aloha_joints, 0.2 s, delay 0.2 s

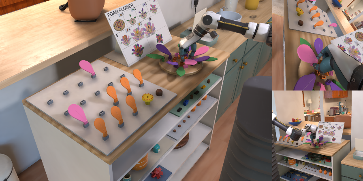R joints 6 53 92 72 -67 -36, 444 -459 72, -2 -4 -100, 82 57 -3, 4, tips 15 33 124, 16 60 125, 6 45 62, -10 43 56, -22 42 51. Torso joints 397. Base. Camera 156 745 774, 35 -73 -59, -91 -42 -2
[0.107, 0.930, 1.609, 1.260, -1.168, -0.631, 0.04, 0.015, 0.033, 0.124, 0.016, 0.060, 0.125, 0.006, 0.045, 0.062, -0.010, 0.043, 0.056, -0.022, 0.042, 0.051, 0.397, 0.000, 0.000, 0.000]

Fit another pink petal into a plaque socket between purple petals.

[0.132, 0.896, 1.599, 1.210, -1.210, -0.637, 0.00, 0.016, 0.040, 0.122, 0.017, 0.052, 0.123, 0.006, 0.045, 0.062, -0.010, 0.043, 0.055, -0.021, 0.041, 0.051, 0.397, 0.000, 0.000, 0.000]
